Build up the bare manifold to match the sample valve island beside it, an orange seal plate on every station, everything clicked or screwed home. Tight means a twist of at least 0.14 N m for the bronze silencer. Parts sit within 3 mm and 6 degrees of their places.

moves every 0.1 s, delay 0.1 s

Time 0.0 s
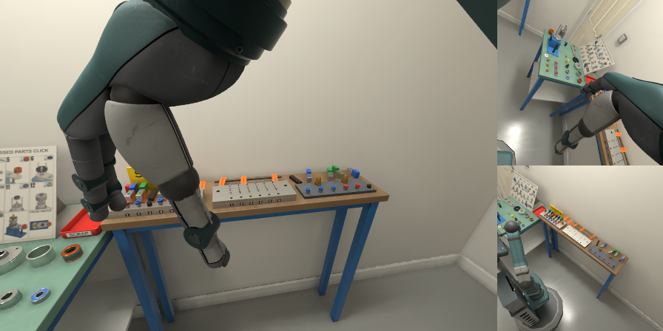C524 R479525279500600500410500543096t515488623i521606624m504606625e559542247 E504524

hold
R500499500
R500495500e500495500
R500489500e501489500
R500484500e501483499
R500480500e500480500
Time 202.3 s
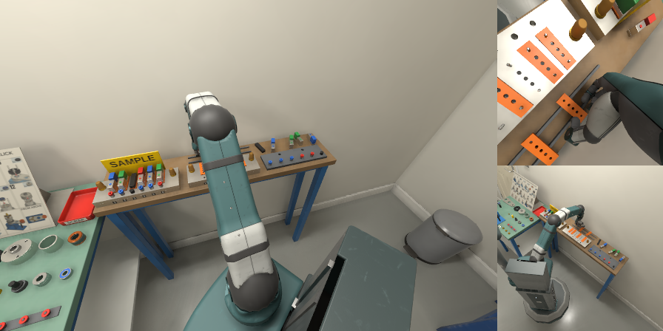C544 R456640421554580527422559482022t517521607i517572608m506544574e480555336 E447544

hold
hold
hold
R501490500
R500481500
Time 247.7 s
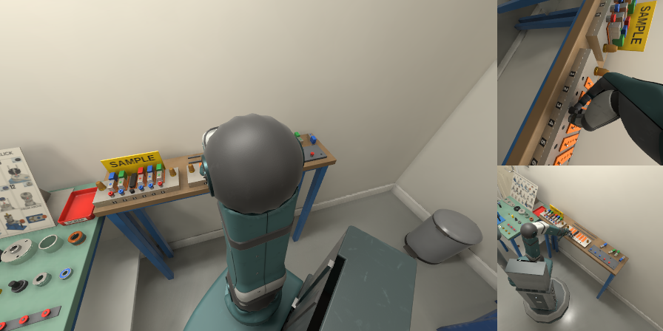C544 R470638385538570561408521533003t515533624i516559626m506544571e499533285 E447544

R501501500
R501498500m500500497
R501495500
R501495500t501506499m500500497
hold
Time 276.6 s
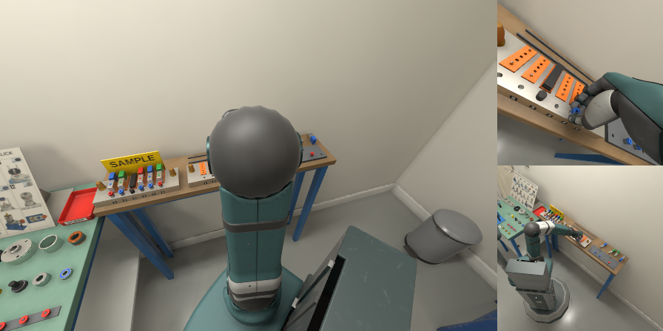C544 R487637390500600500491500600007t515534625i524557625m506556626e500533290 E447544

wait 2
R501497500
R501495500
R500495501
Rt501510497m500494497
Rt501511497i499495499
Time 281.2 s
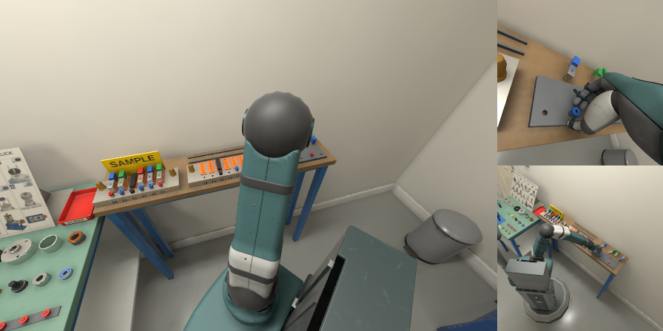C544 R536641407500600500530500595026t515526624i524567625m506568625e509538310 E447544

Rt500504500i500495500m500495500
Rt500504500i500495500m500495500
Rt500504500i500495500m500495500
Rt500504500i500495500m500495500
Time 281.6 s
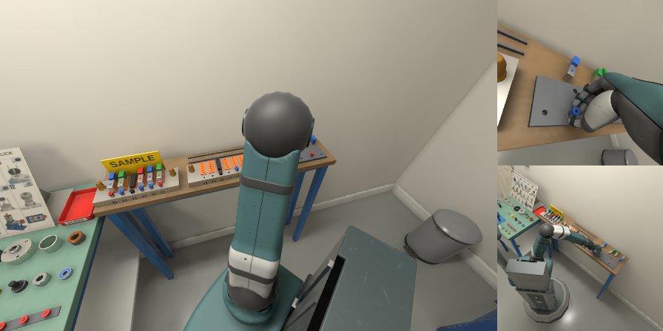C544 R536641407500600500530500595015t515531624i524561625m506561625e509537310 E447544

Rt500504500i500495500m500495500
Rt500499500i499500500m500495500
Rt500501500i499499500m500499500
Rt500506499i499497499m500499499
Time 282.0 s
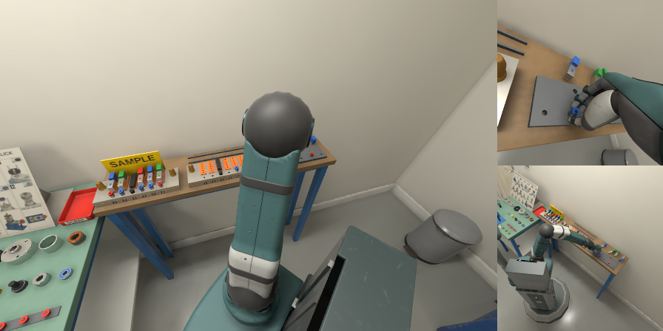C544 R536641407500600500530500595010t515532625i524559626m506556626e509537310 E447544

Rt501510497i500495498m500498498
Rt500508497
Rt500508497i499495498m500496498
Rt500508498i499495499
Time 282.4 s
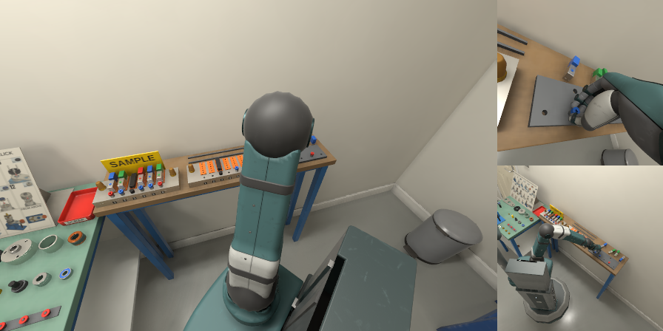C544 R536641407500600500530500595008t515535624i524558625m507557625e509537310 E447544

hold
hold
hold
R500486500
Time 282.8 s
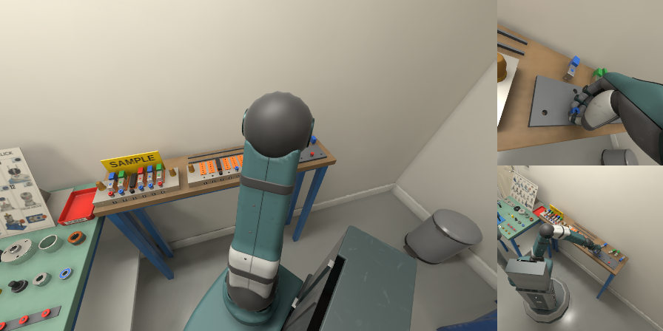C544 R536641407500600500530500595007t515534624i524557626m507557625e509537310 E447544

R497473499500499500500t501508498
R485464494500497500500
R470465490500494500500
R455476485500491500500
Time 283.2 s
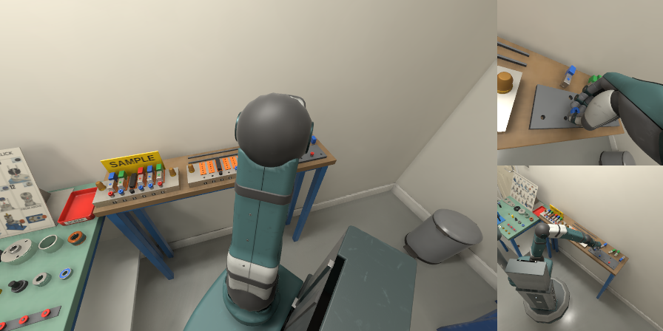C544 R532630406500600501527499596007t515534624i524557626m507556625e507536304 E447544

R444490481500489500500
R437498479500487501500
R435500478499485501500
R433500478499484500500
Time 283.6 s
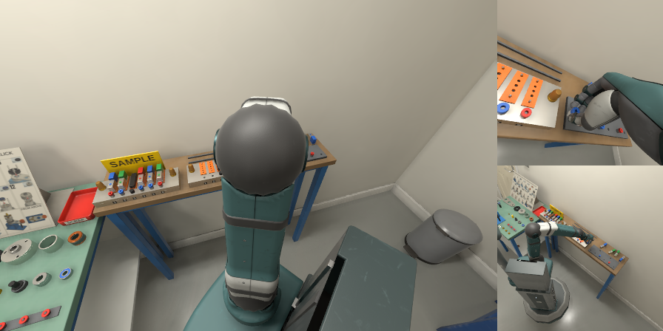C544 R509625398500600501511499599007t516534624i524557626m507556625e502533291 E447544

R434501479500484501500
R441504481500486501500
R450507484500488501500
R467513490499492501500
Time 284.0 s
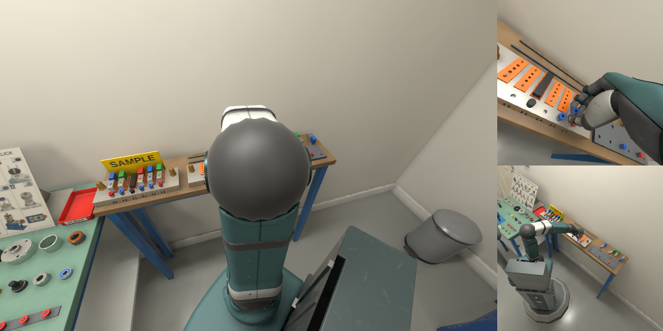C544 R486626390500600501489499599007t516534624i524557626m507556625e500533284 E447544

R482519495499496501500
R492516499
R496509499
hold
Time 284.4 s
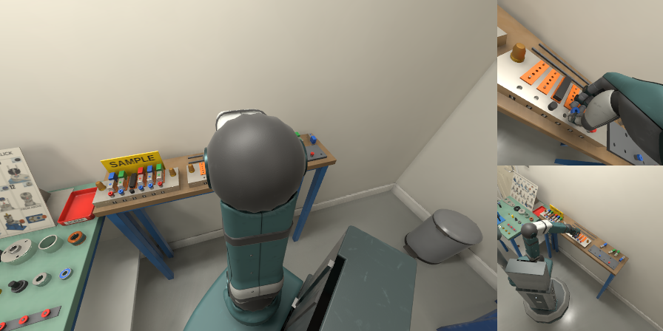C544 R480632388500600500484500599007t516534624i524557626m507556625e500533286 E447544

hold
hold
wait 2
R500502500501504503500
R501504500501507505500
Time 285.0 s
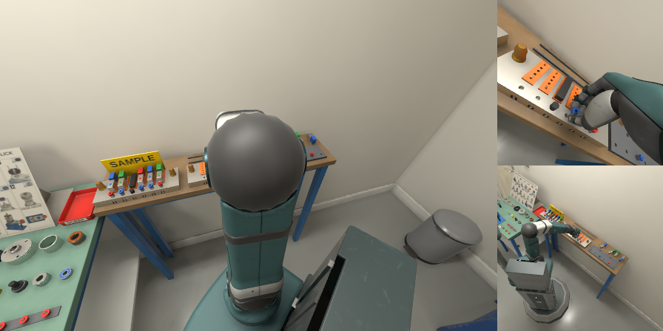C544 R479633388500600500484499599007t516534624i524557626m507556625e500533286 E447544

R501505500500506504500
R500504500
R500504501
R500504500
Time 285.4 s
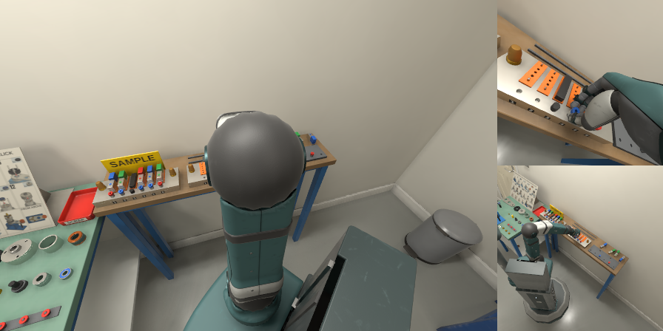C544 R479634388494600501491499600007t516534624i524557626m507556625e500533287 E447544

hold
R500501500
hold
hold
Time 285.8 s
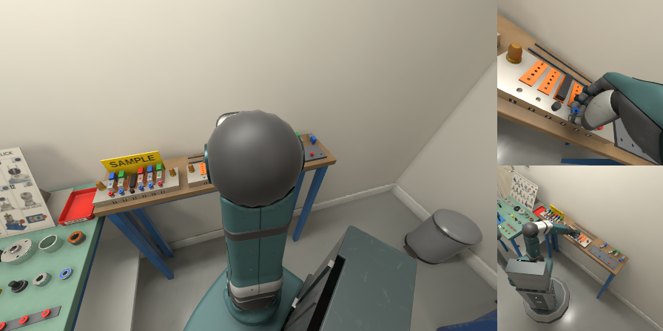C544 R479635388494600501491498600007t516534624i524557626m507556625e500533288 E447544

R500502500
R500503500t500506498i499496498m500497499
Rt500502500i500499500m500499500
Rt500499500i500501500m500501500
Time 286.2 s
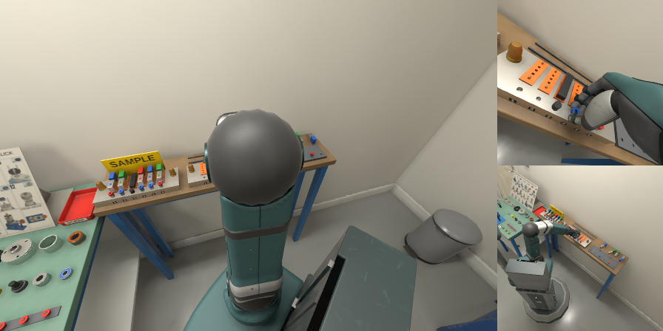C544 R479636388495600501491498600007t516534624i524557626m507556625e500533288 E447544

R500500500t500497500i500503500m500503500
Rt500495500i500505500m500505500
Rt500492500i500510500m500511500
Rt500495500i499507500m500508500
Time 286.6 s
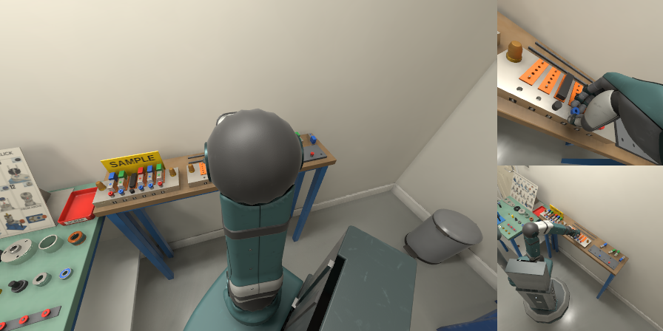C544 R479636388495600501491498600014t515531625i524560626m507559625e500533288 E447544

hold
hold
hold
R500499500
R500492500
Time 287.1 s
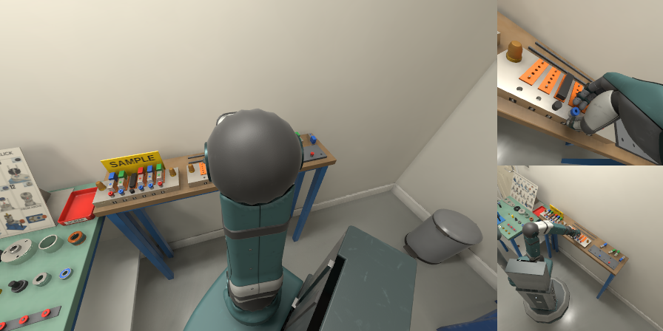C544 R479636388495600501491498600026t515526625i524567626m507567625e500533288 E447544

R501485499
R503487494500498498500
R506494489500496496500
R506501489499495496500
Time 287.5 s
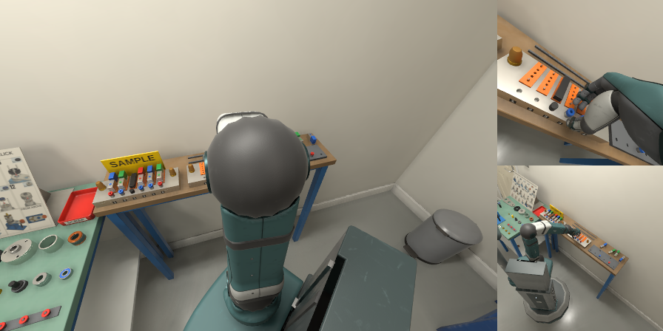C544 R480632386496600501489498599026t515526625i524567626m507567625e500533284 E447544

R504504492499497497500
R502508496
R501509499500499499500
R501511499
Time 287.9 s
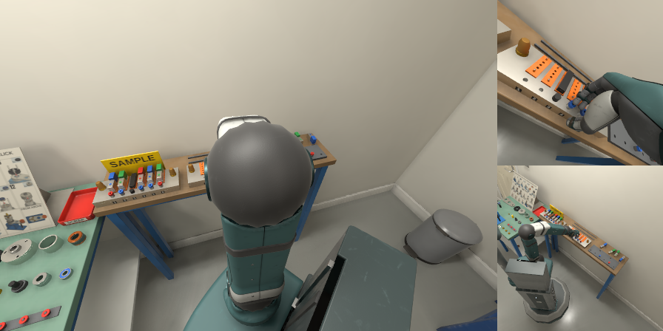C544 R481633384500600501486499599026t515526625i523567625m507567625e501533282 E447544

R501515499
R501515498
hold
Ri501503502
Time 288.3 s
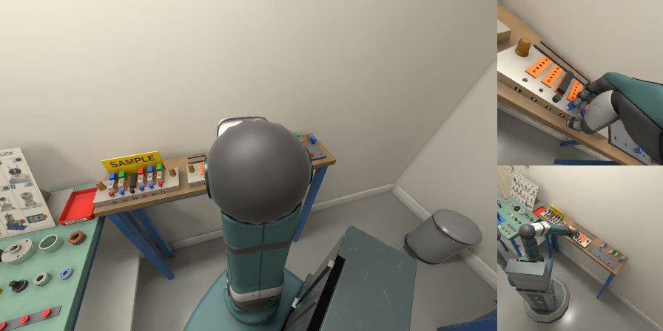C544 R481634384499600503485497599025t515526625i523565624m507567625e500533283 E447544

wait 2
R501503498t500501500i502504502
R500494500
R495494508498499499500i502503502
R492499515499498500500i500501500
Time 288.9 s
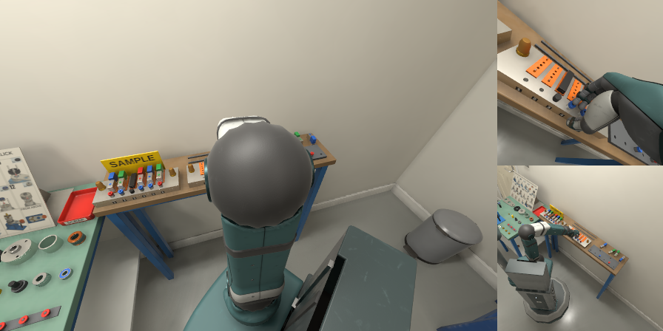C544 R481633384500600501485499599026t515527625i524568626m507567625e500533282 E447544

R494510512i499498499
R497515505
R499511500
hold
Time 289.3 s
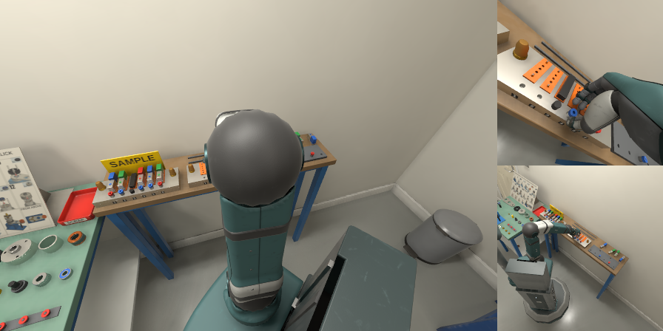C544 R479636388500600500483500599025t515527625i524567626m507567625e500533288 E447544

hold
Rt500506500i500494500m500495500
hold
Ri500494500m500495500
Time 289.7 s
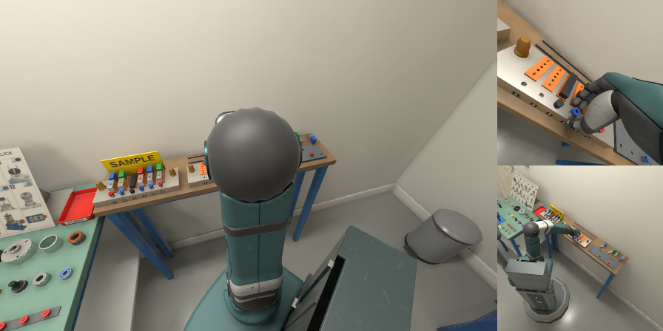C544 R479637388500600500483500599023t515528625i524566626m507566625e499533289 E447544

Rt500505500i500494500m500495500
Rt500505500i500494500m500495500
Rt499500500i500494500m500495500
Ri499498500m500494500
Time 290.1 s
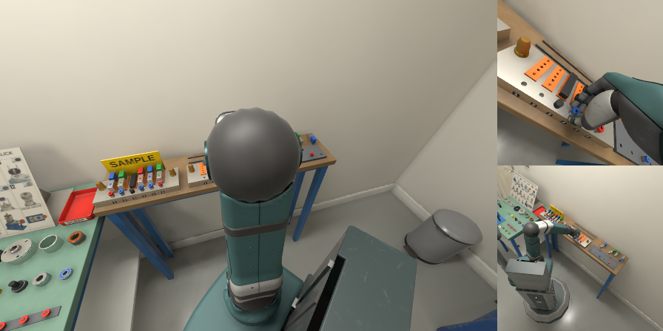C544 R479637388500600500483500599010t516534625i524558626m507559625e499533289 E447544

Rt500504499i499497499m499499500
Rt501509498i499496499m499499499
Rt501513497i499494498m499498498
Rm500496498
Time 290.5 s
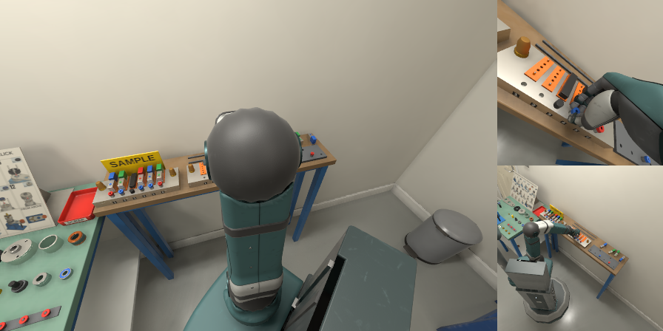C544 R479637388500600500483500599008t515534625i524557626m506557626e499533289 E447544

Rt501512497i498493498
Rm500496498
Rt501512496i498493497
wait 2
R500497501
R500495501t501513496
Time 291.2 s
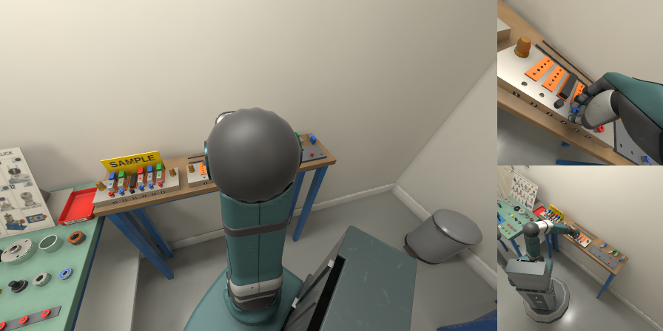C544 R479637388500600500483500599006t515535625i524556626m506557625e499533289 E447544

R501495501m500496498
hold
hold
R500498500t500510497i499494498m500497499
R500499500t500503499i500498499m500499499
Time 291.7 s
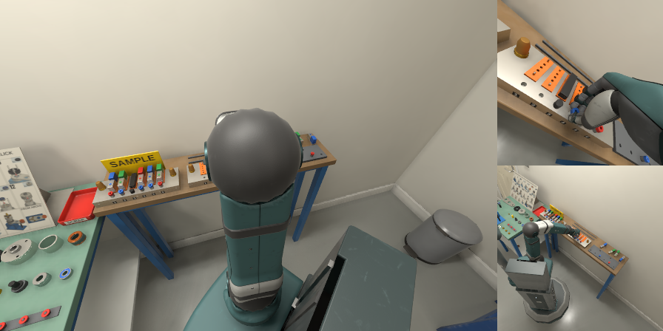C544 R479636388500600500483500599007t515535625i524557626m507557625e500533288 E447544

R500499500t500499500i500501500m500501500
R500498500t500497500i500503500m500503500
R500490500t500495500i500505500m500505500
R500483500t500491499i499511499m500510500
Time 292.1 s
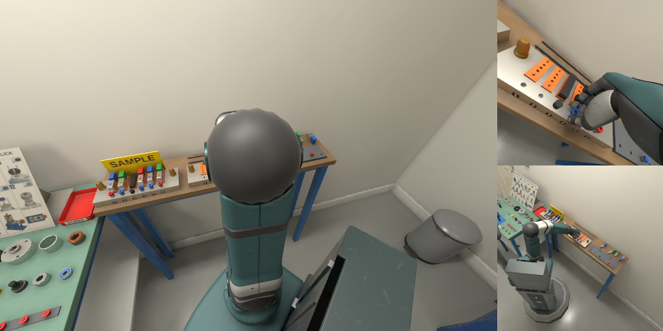C544 R479636388500600501483499599012t515532625i524559626m507559625e499533288 E447544

R500487499t500494499i499508499m500507500
Rt500497500i500505500
R500500500
Rt500501500
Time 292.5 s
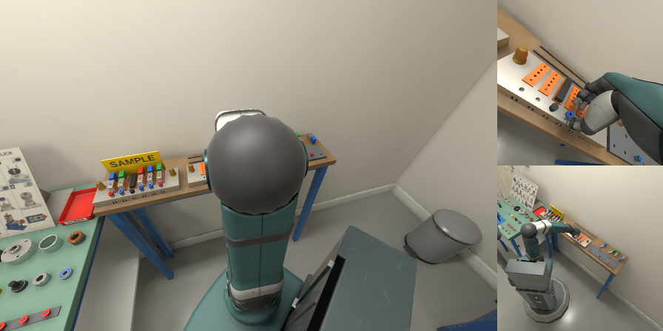C544 R479631388500600501483499599026t515526624i524567625m507567625e500533285 E447544

R501498500t500500499m500501500
R505493502500501500500t500500499
R511489504500503500500t500499500
R525493508500507500500
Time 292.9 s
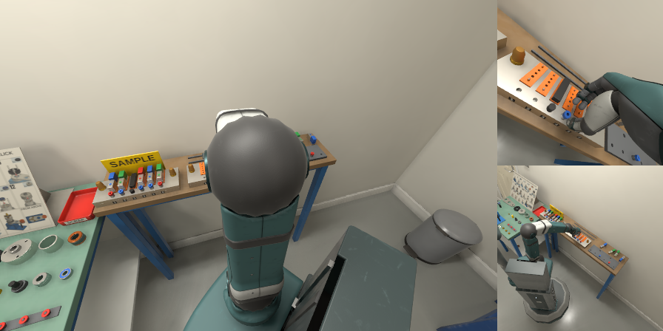C544 R480629388500600501485499599026t515526624i524567626m507567625e500533285 E447544

R540500513500511500500
R553505519500514500500
R563507521500515499500
R568507522500516499500
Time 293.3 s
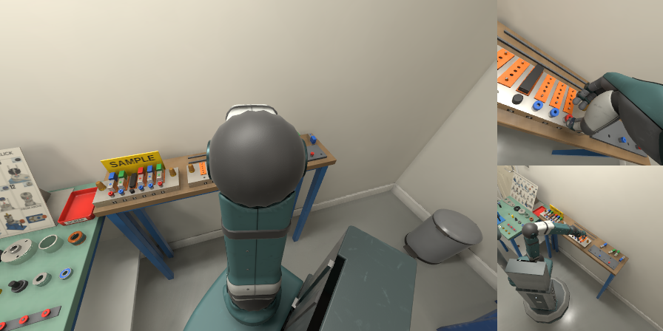C544 R497629394499600500501500600027t515525624i524567626m507568625e500533287 E447544

R570507522500516499500
R571507523500515499500
R571507522500514499500
R566507520501513499500
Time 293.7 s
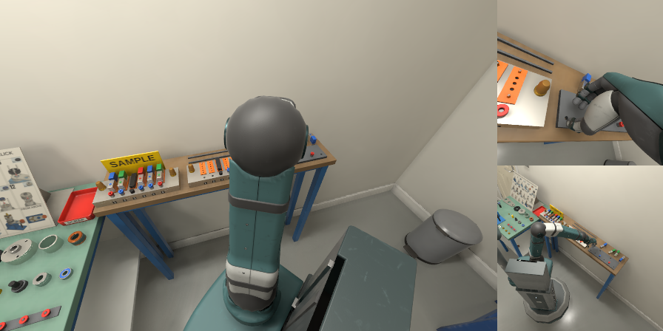C544 R524632403500600500523501597027t515525624i524567626m507568625e504534299 E447544

R560506517501511499500
R547505513501508499500
R533503508500505499500
R518501504
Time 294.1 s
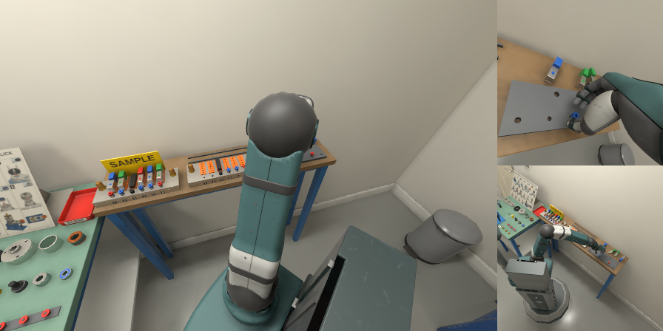C544 R545635410500600500536500593027t515525624i524567626m507568625e510538309 E447544

hold
hold
hold
R501507500501501500500
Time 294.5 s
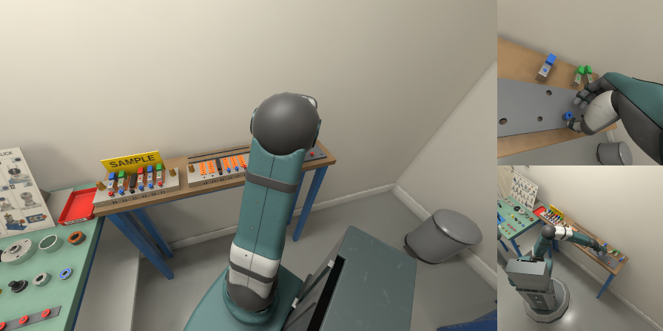C544 R548635411500600500537500593027t515525624i524567626m507568625e512539311 E447544

R501514500
R501516500
R500513499
R500508499
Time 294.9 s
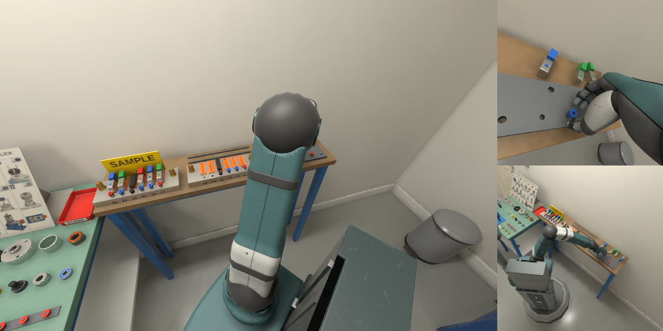C544 R548640411500600501538499593027t515525624i524567626m507568625e513539313 E447544

hold
hold
Rt500505500i500494500m500495500
hold
Ri500494500m500495500
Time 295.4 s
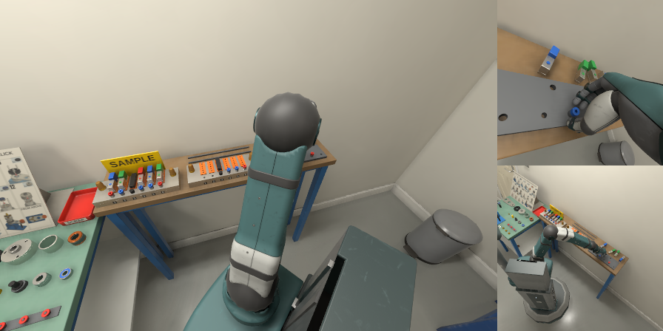C544 R548641411500600501538499593025t515526624i524566626m507567625e513540314 E447544

Rt500504500i500494500m500495500
Rt500504500i500494500m500495500
Rt500504500i500494500m500495500
Rt500502500i499497499m500495500
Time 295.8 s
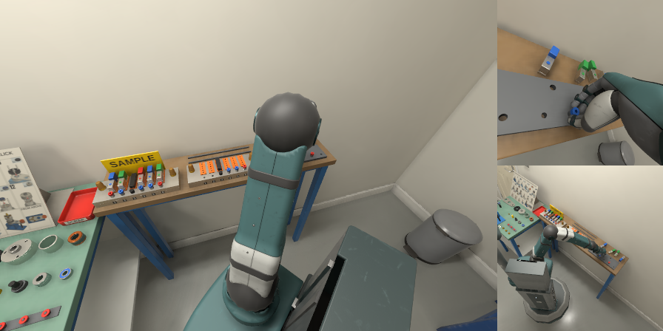C544 R548641411500600501538499593012t515532624i524558626m507560625e513540314 E447544

Rt500499500i499499499m500495500
Rm500495500
Rt501506499i499496499m500499499
Rt501511498i499494499m499499499
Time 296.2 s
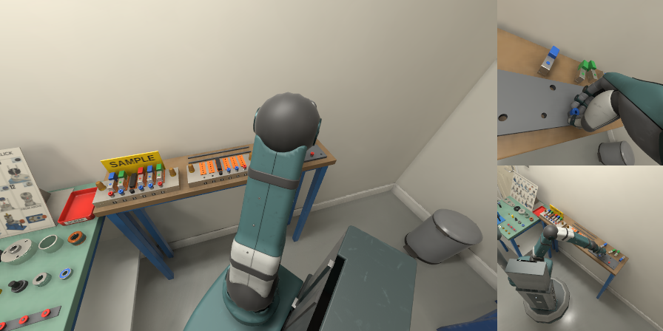C544 R548641411500600501538499593010t515530625i524557625m507555626e513540314 E447544

Rt500508498i500496499m499500499
Rt500507498i499495499m500498499
Rt500507498i499494498m500497498
hold
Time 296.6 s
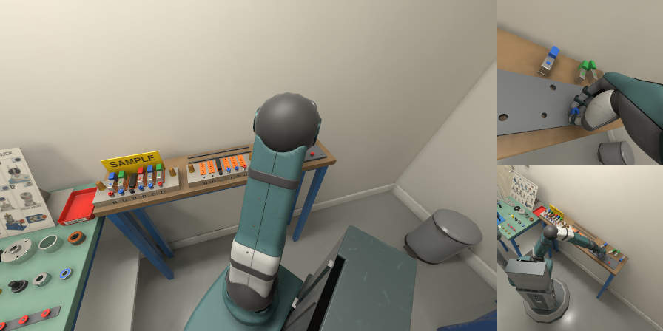C544 R548641411500600501538499593008t515533624i524557626m506556626e513540314 E447544

Rt501508498
hold
R500497500
R499486500
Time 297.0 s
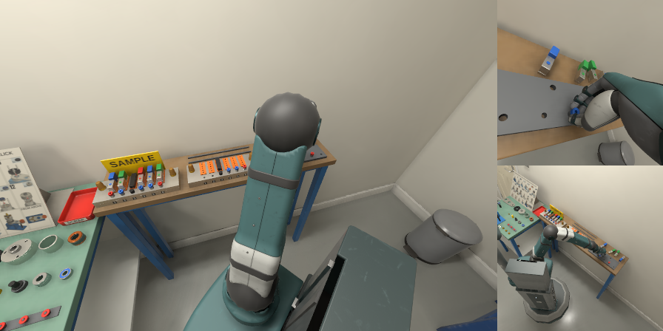C544 R548641411500600501538499593008t515533624i524556626m506555625e513540314 E447544

R496473499500499500500
R484465494500497500500
R470465490500495500500
R454476485500492500500
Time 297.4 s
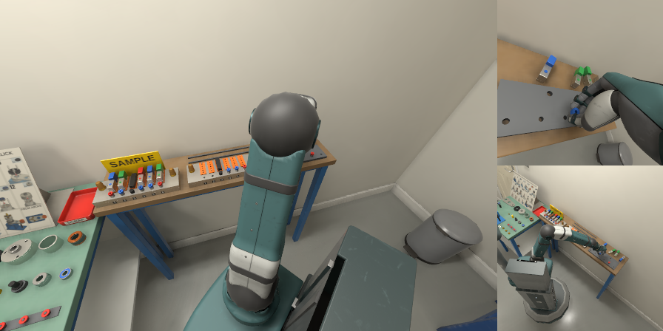C544 R546632410500600501536499593007t515533624i524556626m506555625e510537309 E447544

R443490482499489500500
R436498480499487500500
R433500480500486501500
R432500479500486501500
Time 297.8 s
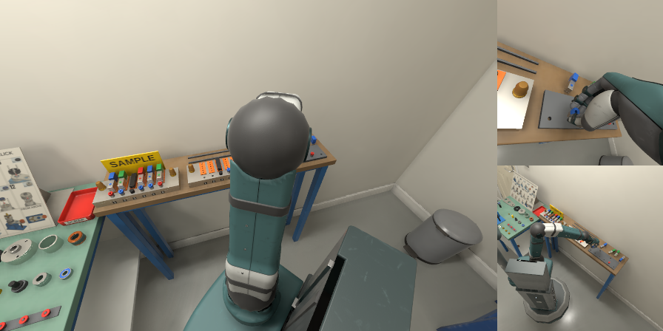C544 R524625403501600501522499598007t515533624i524556626m506555625e504534296 E447544

R431501479500485501500
R430501479500484501500
R430500479499483501500
R430500479499482501500
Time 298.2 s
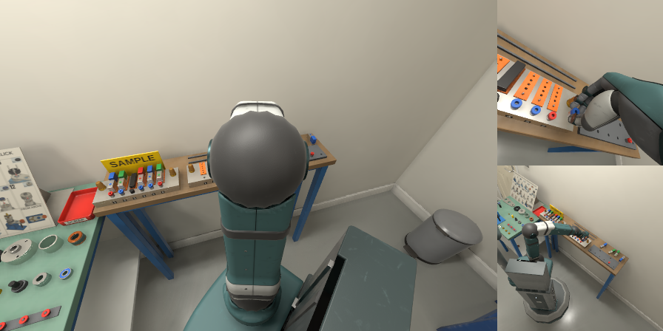C544 R498626394500600501500499600007t515533624i524556626m506555625e500533286 E447544

R431501479500482501500
R438503481500484501500
R448506484500487501500
R465514490499492501500
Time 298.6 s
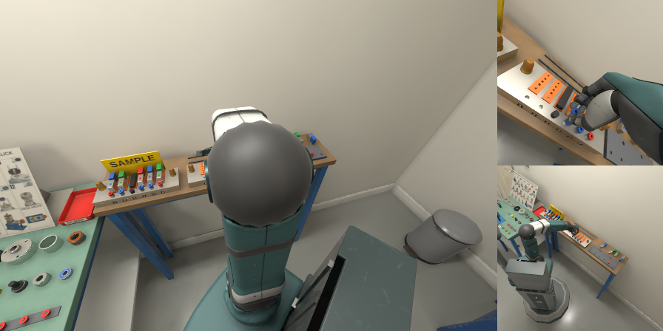C544 R472626386500600501476499597007t515533624i524556626m506555625e501533282 E447544

R481519495
R491515498500499501500
R496508498
hold
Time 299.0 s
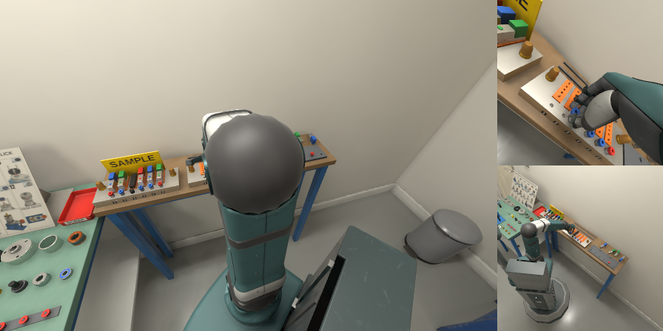C544 R463632383500600501469499595007t515533624i524556626m506555625e499533286 E447544

R499501500
hold
hold
R499502500498503502500
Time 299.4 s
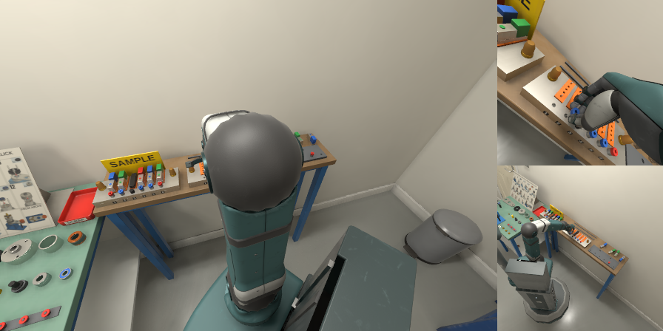C544 R463633383499600501469499595007t515533624i524556626m506555625e499533286 E447544

R499504501497506504500
R500504501497505503500
R500503500
R500504500
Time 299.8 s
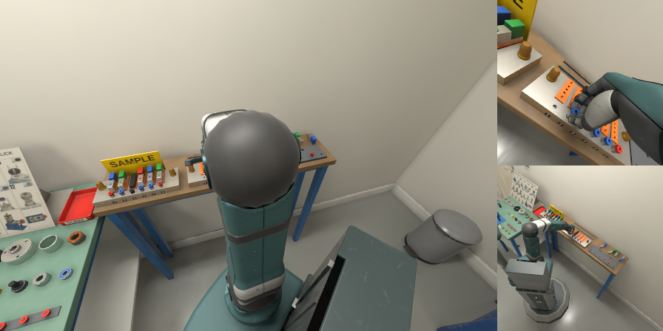C544 R462634383496600498474501597007t515533624i524556626m506555625e499533287 E447544

R500504500t500509497m500499499
R500503500
hold
hold
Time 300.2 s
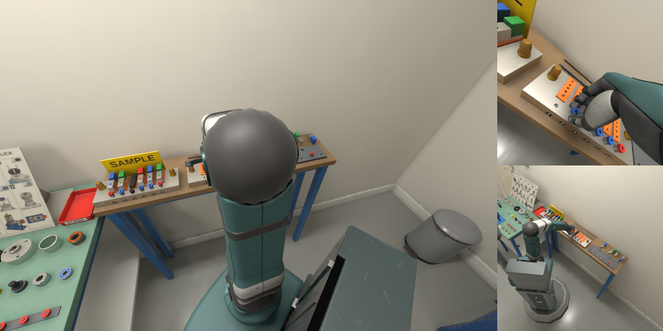C544 R462635383496600497475501597007t514534624i524556626m506556625e498533288 E447544

hold
R501501500
R501503500t501505499
Rt500502500i500498500m500499500
